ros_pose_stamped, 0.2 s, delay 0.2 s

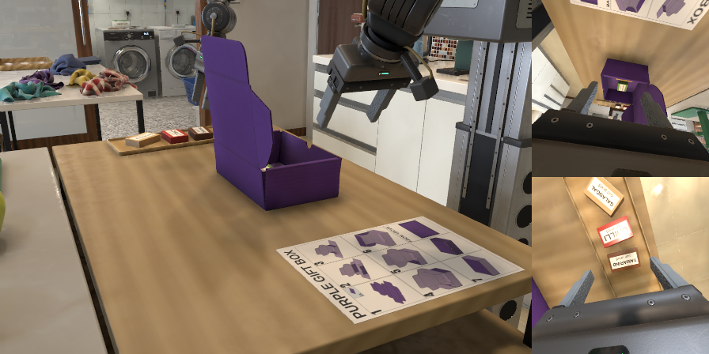R 565 -347 100, 26 -1 -97, -6 -100 0, 99. L 515 259 182, -2 -57 -82, 100 -3 -1, 77. Base. Camera 939 903 351, -38 -86 -33, -91 41 0
right_pose: {position: {x: 0.5649, y: -0.3471, z: 0.0999}, orientation: {x: 0.991, y: -0.028, z: 0.131, w: 0.003}}
right_gripper: {position: 0.0992}
left_pose: {position: {x: 0.5153, y: 0.2593, z: 0.1818}, orientation: {x: 0.682, y: 0.667, z: -0.218, w: 0.207}}
left_gripper: {position: 0.0768}
base: {forward: 0.0000, left: 0.0000, turn_left: 0.000}

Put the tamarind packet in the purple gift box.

right_pose: {position: {x: 0.5647, y: -0.3480, z: 0.0818}, orientation: {x: 0.991, y: -0.029, z: 0.131, w: 0.004}}
right_gripper: {position: 0.0952}
left_pose: {position: {x: 0.5150, y: 0.2588, z: 0.1819}, orientation: {x: 0.682, y: 0.667, z: -0.218, w: 0.207}}
base: {forward: 0.0001, left: 0.0000, turn_left: 0.000}
